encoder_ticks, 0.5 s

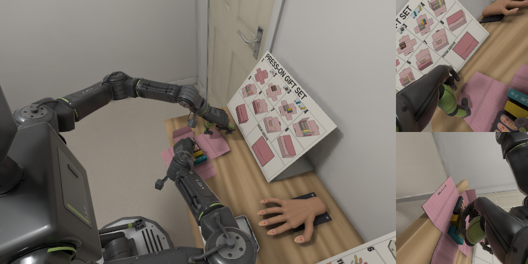R joints 89 18 -111 108 29 -33 24, 449 105 819, 57 12 -81, -7 99 10, 0, tips 17 41 104, 20 51 105, 7 45 63, -10 43 56, -22 42 51. L joints 69 40 -70 92 59 -58 23, 583 130 842, 6 -2 -100, -87 50 -7, 30, tips 16 -16 107, 16 -78 108, 7 -43 75, -10 -40 67, -21 -39 59. Torso joints 330. Base. Camera 265 -346 1548, 27 58 -77, 90 -44 -2
3064,2247,788,3280,2383,1668,2319,0,17,41,104,20,51,105,7,45,63,-10,43,56,-22,42,51,2834,2498,1247,3100,2714,1383,2308,30,16,-16,107,16,-78,108,7,-43,75,-10,-40,67,-21,-39,59,330,0,0,2048

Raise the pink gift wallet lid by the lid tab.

3046,2246,782,3272,2368,1667,2319,0,21,61,90,23,33,93,7,45,62,-11,44,56,-21,42,51,2879,2382,1291,2770,3113,1288,1575,29,16,-15,107,16,-79,107,7,-43,75,-10,-40,66,-21,-39,59,330,0,0,2048
